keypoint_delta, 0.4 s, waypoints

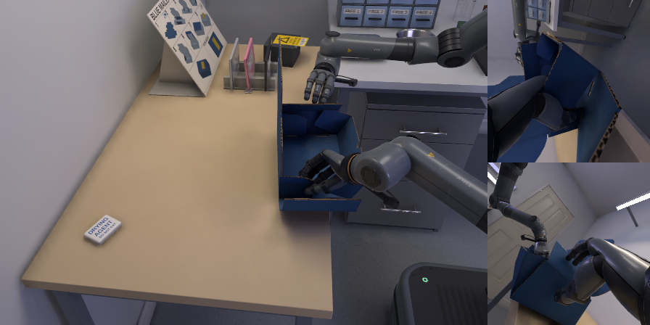R 183 603 974, -32 52 -79, -8 -85 -53, 67, tips 17 5 124, 27 89 125, 6 89 124, -16 89 121. L 134 662 724, -69 72 8, -12 0 -99, 0, tips 17 -37 122, 24 -51 125, 6 -50 124, -13 -48 120. Base. Camera 699, -2 63 78, 100 3 0

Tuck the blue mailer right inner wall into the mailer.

R499500495500503502499496497t500500500i500500500m500500500r500500500 L499503499502503500501503500t508470485i499517492m500506496r501505498 B500500500
